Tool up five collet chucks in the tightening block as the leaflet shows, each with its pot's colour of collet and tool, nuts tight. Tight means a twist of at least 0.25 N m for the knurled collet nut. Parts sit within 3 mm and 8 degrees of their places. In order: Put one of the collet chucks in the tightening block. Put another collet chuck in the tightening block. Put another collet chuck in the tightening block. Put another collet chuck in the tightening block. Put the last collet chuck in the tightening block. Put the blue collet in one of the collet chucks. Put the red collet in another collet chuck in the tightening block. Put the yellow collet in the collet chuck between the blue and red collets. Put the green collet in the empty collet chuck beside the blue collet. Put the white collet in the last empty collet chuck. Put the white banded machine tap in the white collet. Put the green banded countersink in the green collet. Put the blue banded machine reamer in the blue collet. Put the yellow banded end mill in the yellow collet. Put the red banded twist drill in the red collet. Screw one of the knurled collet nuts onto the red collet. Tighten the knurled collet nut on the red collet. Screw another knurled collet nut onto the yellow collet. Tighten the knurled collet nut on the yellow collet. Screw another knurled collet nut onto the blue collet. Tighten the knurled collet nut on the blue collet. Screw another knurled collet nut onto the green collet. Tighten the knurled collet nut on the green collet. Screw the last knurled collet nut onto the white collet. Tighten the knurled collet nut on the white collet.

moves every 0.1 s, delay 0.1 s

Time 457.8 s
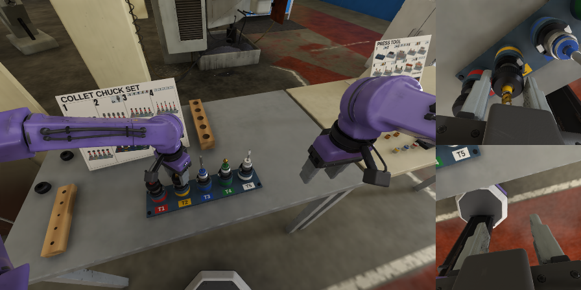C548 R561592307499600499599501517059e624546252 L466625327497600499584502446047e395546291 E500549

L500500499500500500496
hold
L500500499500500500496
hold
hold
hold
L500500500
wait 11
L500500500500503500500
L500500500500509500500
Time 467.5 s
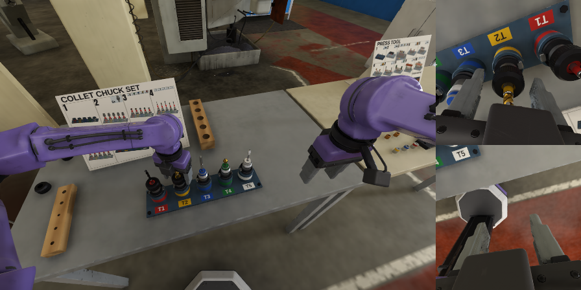C548 R561592307499600499599501517059e624546252 L466626325500600502402500522067e390558293 E500549

L500500500500463500500
L500500500500475500500
hold
L500500500500495500500
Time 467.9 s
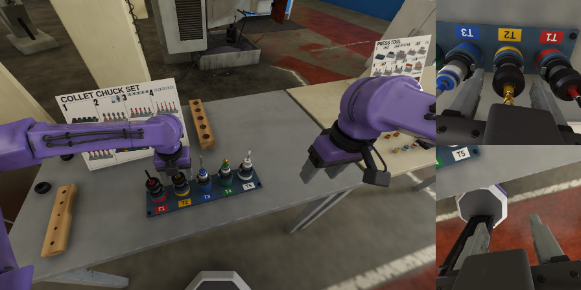C548 R561592307499600499599501517059e624546252 L466626326499600502401500487067e391554292 E500549

hold
hold
hold
hold
L500500500500500500496
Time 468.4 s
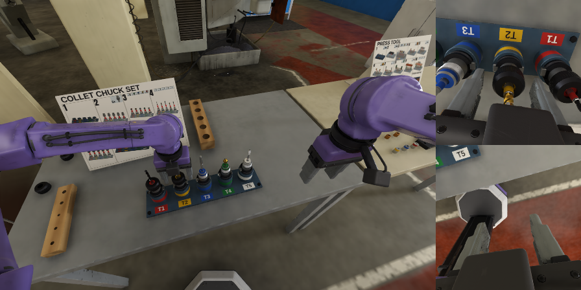C548 R561592307499600499599501517059e624546252 L466626326499600502402500482067e392553292 E500549

hold
L500500500500500500496
hold
L499500500500500500496
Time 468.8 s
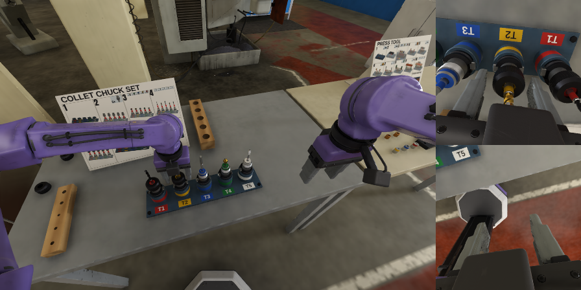C548 R561592307499600499599501517059e624546252 L466626326499600502402500482059e392553292 E500549

hold
L499500500500500500496
hold
L500499500500500500496
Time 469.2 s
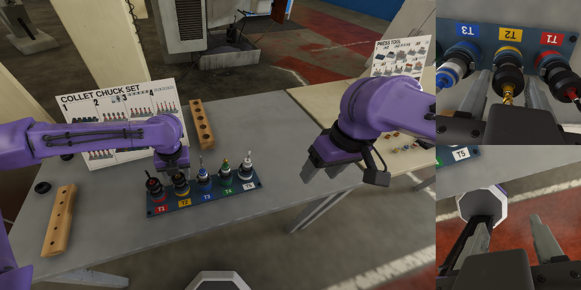C548 R561592307499600499599501517059e624546252 L466626326499600502402500482051e391554292 E500549

hold
L500500500500500500496
L500500500
L500500500500500500496
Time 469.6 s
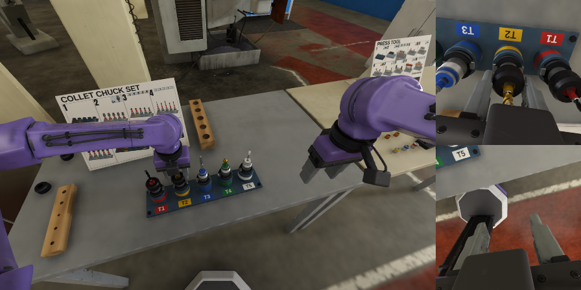C548 R561592307499600499599501517059e624546252 L466625326499600502402500482043e391553292 E500549

hold
L500500500500500500496
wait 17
L500500500500502500500
L500500500500507500500
L500500500500511500500
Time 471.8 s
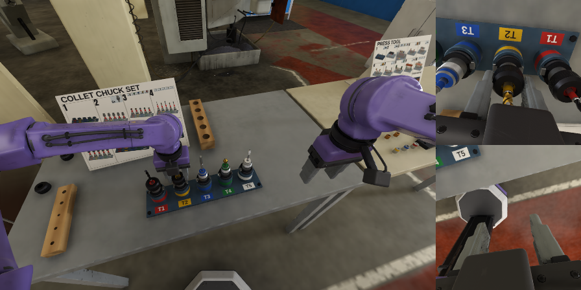C548 R561592307499600499599501517059e624546252 L466625326499600502402500483042e391553292 E500549

L500500500500514500500
L500500500500514500500
L500500500500515501496
L500500500500515501500
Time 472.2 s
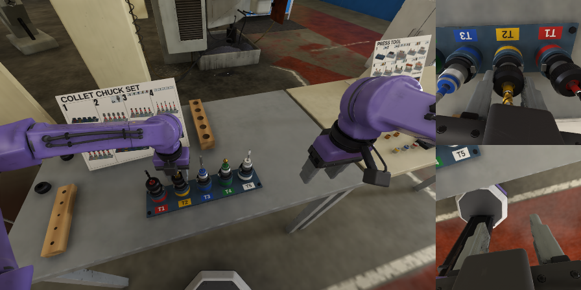C548 R561592307499600499599501517059e624546252 L466625326500600502400500497041e391554292 E500549

L500500500500515500500
L500500500499517500500
L500500500500497500500
L500500500500492500506
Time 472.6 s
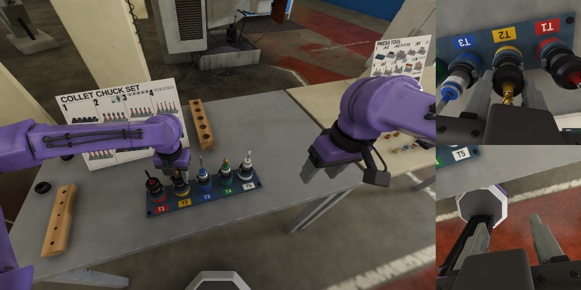C548 R561592307499600499599501517059e624546252 L466625326500600502401500511043e391555292 E500549

hold
hold
L500500500500499501506
L500500500500500500525
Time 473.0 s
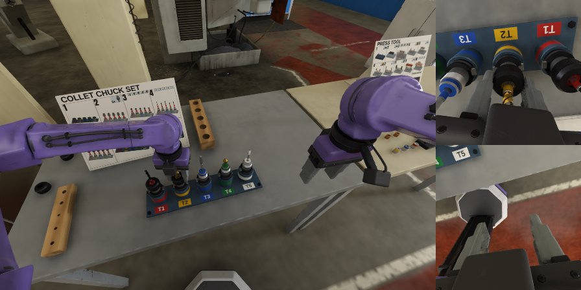C548 R561592307499600499599501517059e624546252 L466625326500600502400500503041e391554292 E500549

hold
hold
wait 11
L500495499500499500500
L500488499500498500500
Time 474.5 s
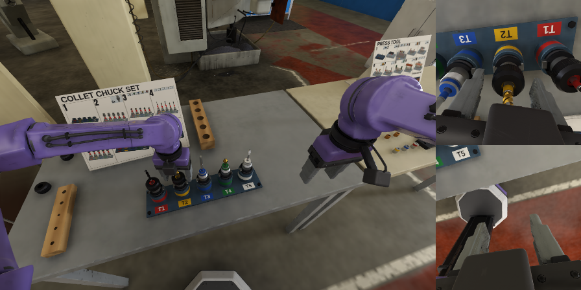C548 R561592307499600499599501517059e624546252 L466626326500600502400500503066e391554292 E500549

L500478499500496500500
L500469499500494500500e500487494
L499458499500492500500e500482492
L498449499500491500500e500478490
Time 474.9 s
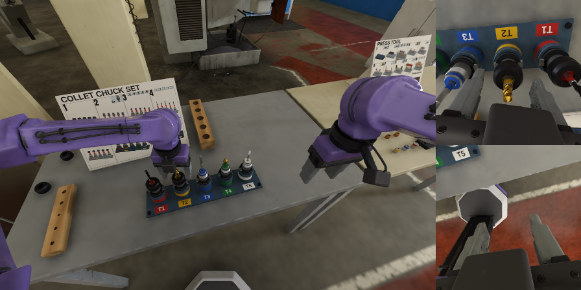C548 R561592307499600499599501517059e624546252 L466620326500600502400500500066e391551291 E500549

L494447500500488500500e499476487
L488452501499484500500
L480467502499480500500
L473482502499478500500
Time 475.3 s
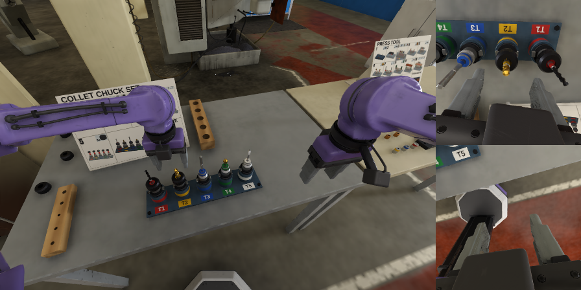C548 R561592307499600499599501517059e624546252 L464605326500600503401500488066e390545287 E500549

L468494502500477500500
L466498502500477500500
L465500502500477500500
L466499502500477501500
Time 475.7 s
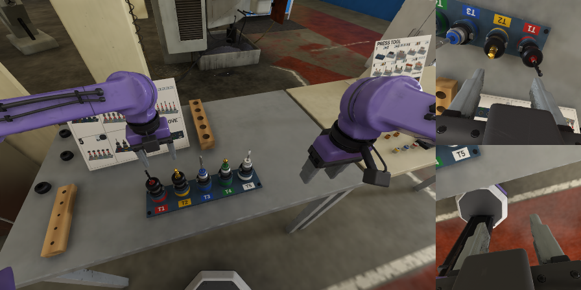C548 R561592307499600499599501517059e624546252 L456601326500600502407501464066e385543281 E500549

L466499502500476501500
L466500503500476501500e484508482
L466500502500476500500
L466501502500477500500
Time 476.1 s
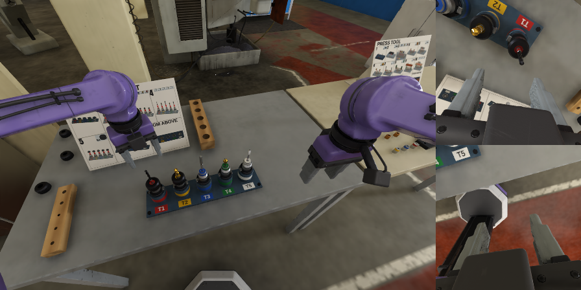C548 R561592307499600499599501517059e624546252 L445600327499600502419501442066e380544275 E500549

L466500501500477500500
L466500501500477500500
L466500501500476501500
L466500501500476501500
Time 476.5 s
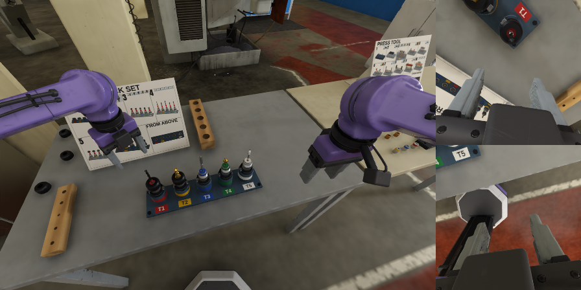C548 R561592307499600499599501517059e624546252 L435600328499600502436501424066e375547269 E500549

L465500501500476501500
L465501501500477500500
L464502501500477500500
L465503501500477500500
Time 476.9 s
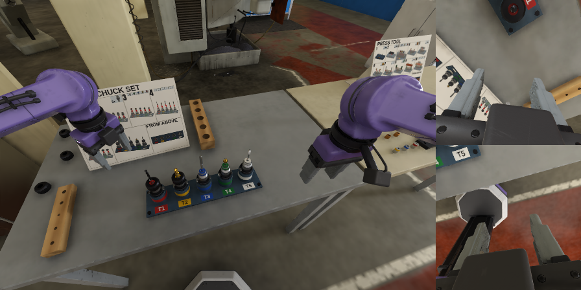C548 R561592307499600499599501517059e624546252 L424600329498600502457501410066e371550264 E500549

L465504501500476500500
L465504501500476500500
L464504500500476500500
L463505500499477501500
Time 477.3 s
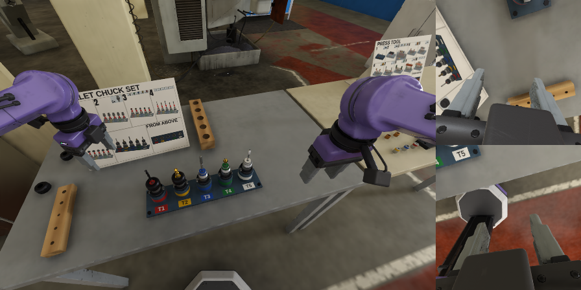C548 R561592307499600499599501517059e624546252 L414601330499600502481501402066e368554259 E500549

L462505500499477500500
L463506500500477501500
L463506500500476500500
L462507499500476501500
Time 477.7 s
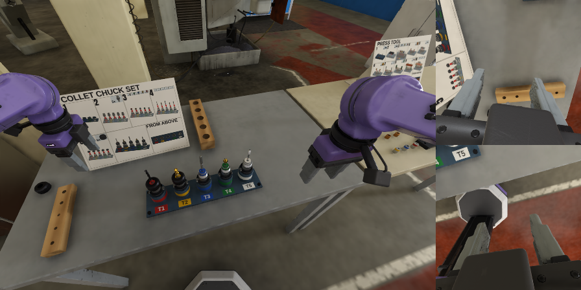C548 R561592307499600499599501517059e624546252 L402603330498600501506501400066e366558255 E500549

L462507499500476500500
L463507499500477500500
L463507499500477500500
L463507498500477501500
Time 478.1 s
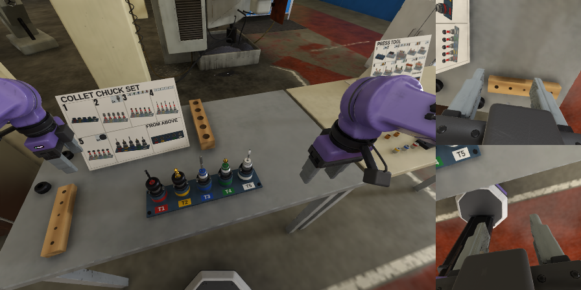C548 R561592307499600499599501517059e624546252 L392605330498600500529501404066e365563251 E500549

L463507499500477501500
L463506500500476501500
L463506500500476500500
L463507500500476500500
